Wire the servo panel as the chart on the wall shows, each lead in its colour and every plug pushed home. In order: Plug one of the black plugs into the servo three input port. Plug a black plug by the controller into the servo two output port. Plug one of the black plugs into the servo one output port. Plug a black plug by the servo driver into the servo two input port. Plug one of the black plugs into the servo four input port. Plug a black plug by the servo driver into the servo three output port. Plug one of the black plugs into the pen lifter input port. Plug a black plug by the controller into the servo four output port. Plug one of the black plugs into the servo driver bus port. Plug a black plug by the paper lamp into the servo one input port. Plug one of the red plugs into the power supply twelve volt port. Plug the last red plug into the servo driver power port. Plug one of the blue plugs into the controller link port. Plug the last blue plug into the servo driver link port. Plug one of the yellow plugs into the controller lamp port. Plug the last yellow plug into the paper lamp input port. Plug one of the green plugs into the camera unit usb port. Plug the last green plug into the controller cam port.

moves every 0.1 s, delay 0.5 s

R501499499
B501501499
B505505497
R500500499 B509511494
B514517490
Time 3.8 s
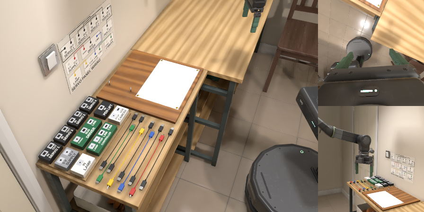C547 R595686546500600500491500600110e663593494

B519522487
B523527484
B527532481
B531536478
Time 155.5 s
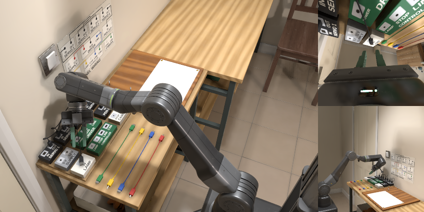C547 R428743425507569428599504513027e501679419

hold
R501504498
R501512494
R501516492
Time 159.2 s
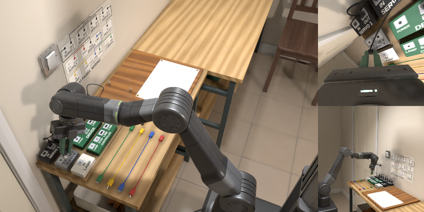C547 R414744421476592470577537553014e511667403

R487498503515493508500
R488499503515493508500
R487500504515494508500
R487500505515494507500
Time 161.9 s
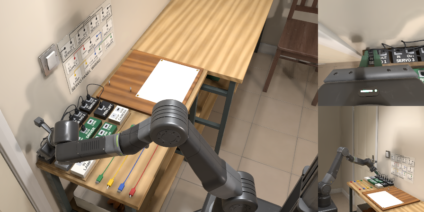C547 R392751428442577526539499592014e508668392

R500513501
R501512501
R500515501
R500517501
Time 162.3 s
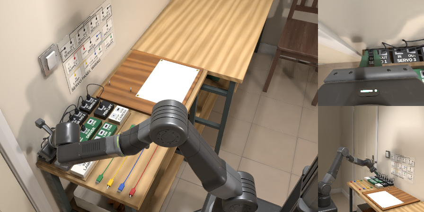C547 R392752428441576526539499592014e507668392

R500501501500500499500
R500501501500500498500
hold
hold
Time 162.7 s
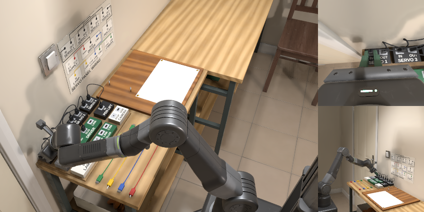C547 R392753428440576527539499592014e507668392

hold
hold
R501499500
hold
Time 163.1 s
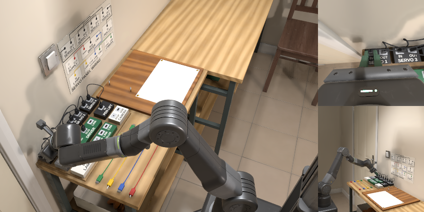C547 R392753428441576526539499592014e507668392

hold
hold
R501499500500500500510
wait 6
R506494499501500498500
R512486496502499496500
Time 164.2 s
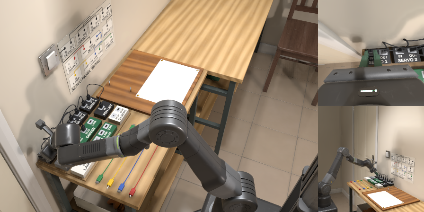C547 R392753428441576527539498592014e507668392

R519475492504497494500
R525467489507495493500
R529463488509494491500
R530464488509493489500
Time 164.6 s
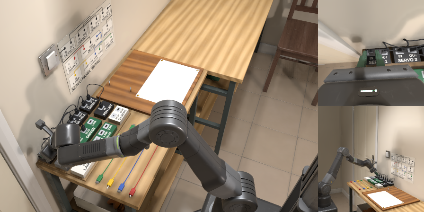C547 R393753428442577527539498592024e507668392

R531472493510492488500
R533482499510491487500
R536491505510491486500
R538496508510492486497
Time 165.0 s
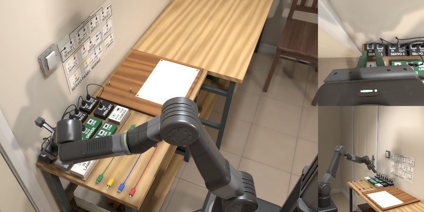C547 R403739423448580531532485593024e518661389

R540501509509492486500
R541504511509491486500
R541505512508491486500
R541506513508492486500
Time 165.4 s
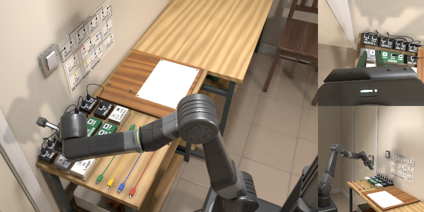C547 R415731422458583536518469593024e525658387

R541507513508492486500
R541507512507491485500
R539506512507491485500
R538506512507492485500
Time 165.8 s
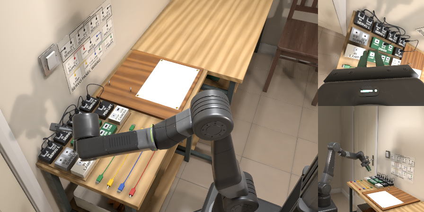C547 R434732426472586543495454588021e536653388

R538506512506492485500
R538507511505491485500
R537506511505491484500
R536506511505492484500
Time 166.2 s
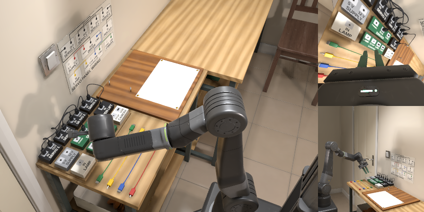C547 R451735432484585550473448581021e544651388

R535506511505492484500
R535506511505492484500
R534506511504492484500
R533507510503492484500
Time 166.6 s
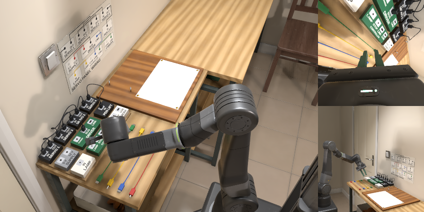C547 R465738436494584555453449573021e549650389

R531509510503492483500
R530510510503493483500
R527511510503493483500
R525513510502493483500
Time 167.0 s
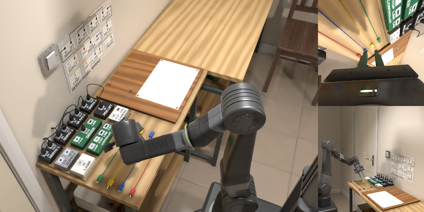C547 R482741441508579561432460561021e554649389

R521516509501493484500
R517517508501494485500
R511516506501495487500
R506513505501496490500
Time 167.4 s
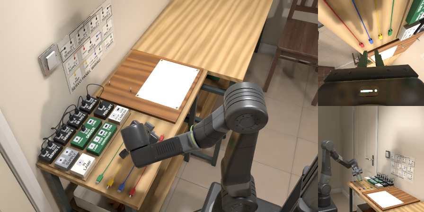C547 R494745445520573566417477551021e554649389

R503508503501498494500
R502503501
hold
hold
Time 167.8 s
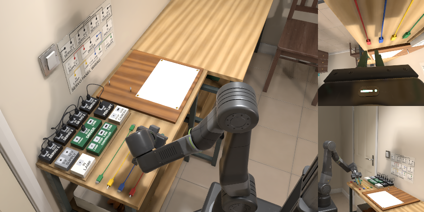C547 R501751449528567569410494543021e550650390

hold
hold
hold
R499500500
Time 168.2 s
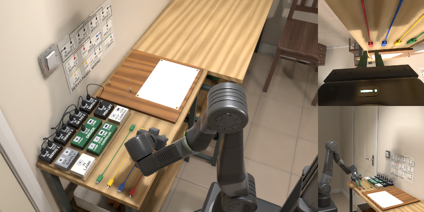C547 R503754450532564570409500541021e544651391

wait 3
R502507503
R504515507
R504517508
R503514506
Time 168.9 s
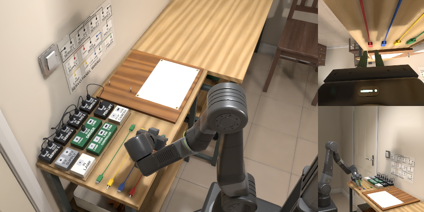C547 R502755450531564570409500541021e544651391

R502508503
hold
R500500500
R500500500500500500479
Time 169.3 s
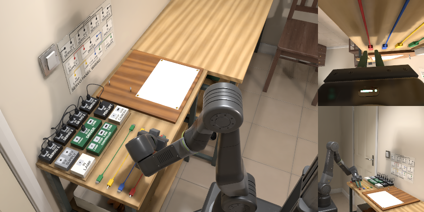C547 R503759452532564570409500541021e540652393

hold
hold
hold
hold
hold
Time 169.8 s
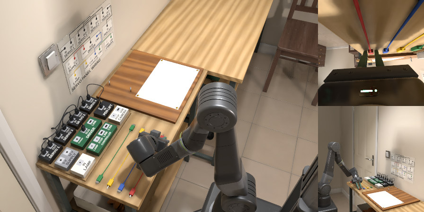C547 R504762453532564570409500541021e538653393

R500489500500500501500
R500477501499501502500
R500465504499502504500
R500457507500503507500
R499452509500504509500
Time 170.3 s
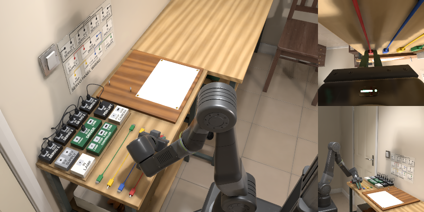C547 R504762453532564570409500541014e538653393

R499450509499505510500
R497450505499506512500
R497450497499507513500
R496454485498507513500
